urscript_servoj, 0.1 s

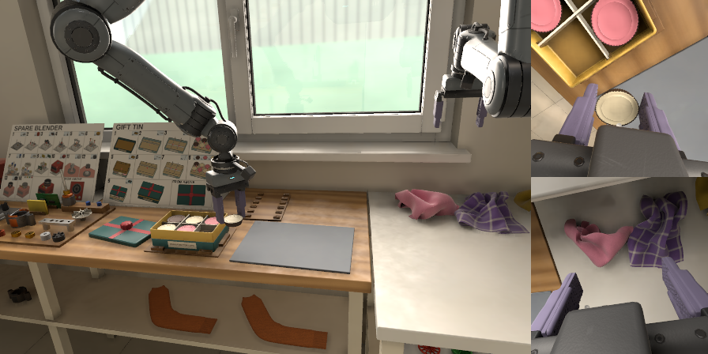R joints -17 1 0 123 8 -96 -8, 361 -262 274, 17 0 -98, 0 -100 0, 94. L joints -36 50 -26 109 -26 -49 118, 111 312 90, 0 0 -100, 71 -70 0, 50. Torso joints 759. Base. Camera -700 4 488, 91 24 -33, 23 -97 -6
servoj([-0.2989, 0.0138, 0.0084, 2.1514, 0.1340, -1.6786, -0.1383]) # right
rq_move(0) # right
servoj([-0.6367, 0.8675, -0.4575, 1.9013, -0.4546, -0.8518, 2.0649]) # left
rq_move(120) # left
set_torso([0.759])
set_base([0.000, 0.000, 0.0000])

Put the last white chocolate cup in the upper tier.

servoj([-0.2992, 0.0151, 0.0086, 2.1514, 0.1340, -1.6779, -0.1378]) # right
servoj([-0.7111, 0.9726, -0.3871, 1.8698, -0.4619, -0.7159, 2.0921]) # left
rq_move(128) # left
